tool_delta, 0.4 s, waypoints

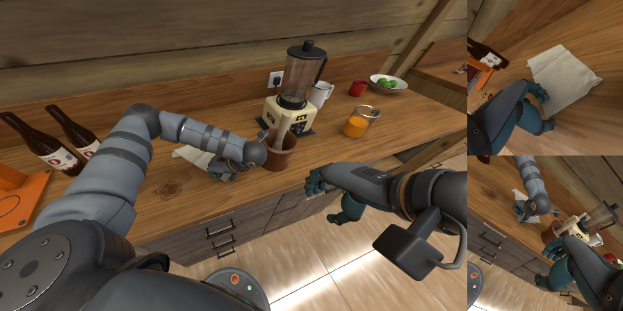R 178 303 131, 0 100 0, -34 0 94, 44, tips 15 18 124, 21 76 125, 4 76 125, -12 77 122, -27 79 109. L -34 472 311, 0 100 0, 84 1 -54, 42, tips 15 -18 124, 24 -75 125, 7 -75 125, -10 -40 66, -21 -39 59. Camera 488, 0 76 65, 100 0 0

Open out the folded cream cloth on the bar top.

R500501499500500500501t500500500m500500500r500500500l500500500 L500500501499500500490t500495500i500505500m500505500r500500500l501500499
